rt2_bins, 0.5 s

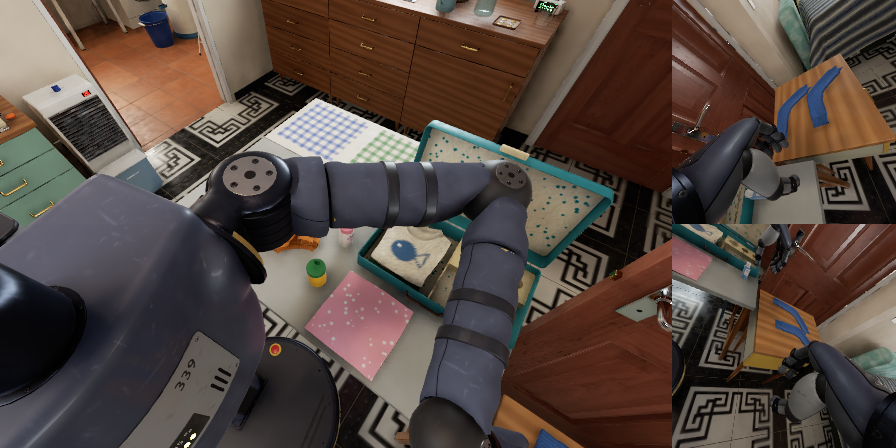R 435 -267 212, 1 0 -100, 60 80 0, 35, tips 15 22 124, 21 72 125, 4 72 125, -13 73 122, -27 74 109. L 472 83 212, 0 0 -100, -99 -14 0, 44, tips 15 -18 124, 21 -76 125, 4 -76 125, -12 -76 122, -27 -79 109. Base. Camera 269 42 765, -25 52 -82, 91 42 -1

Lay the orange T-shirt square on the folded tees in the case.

0 128 128 128 128 128 128 163 128 128 128 128 128 128 128 128 128 128 128 128 128 128 128 128 129 128 128 128 128 139 128 128 128 128 128 128 128 128 128 128 128 128 128 128 128 128 128 154
